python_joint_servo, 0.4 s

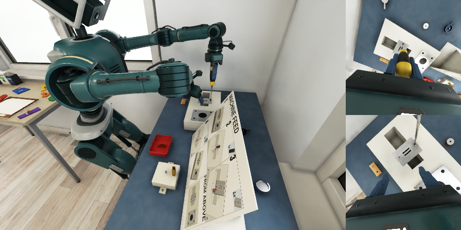R joints 98 21 -114 104 -114 46 -126, 482 21 101, 37 34 -86, 67 -74 0, 80. L joints 93 6 -81 52 87 -99 42, 580 42 220, 0 0 -100, -7 -100 0, 29. Torso joints 365. Base. Camera 316 -705 577, 4 79 -62, 99 -10 -7
right.servo_j([1.713, 0.362, -1.994, 1.824, -1.985, 0.809, -2.198])
right.gripper.move(0.080)
left.servo_j([1.629, 0.108, -1.419, 0.914, 1.519, -1.728, 0.737])
left.gripper.move(0.029)
torso.move(0.365)
base.move(0.000, 0.000, 0.000)

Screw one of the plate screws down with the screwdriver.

right.servo_j([1.712, 0.361, -1.995, 1.822, -1.985, 0.808, -2.199])
left.servo_j([1.617, 0.113, -1.404, 0.928, 1.507, -1.734, -0.253])
left.gripper.move(0.000)
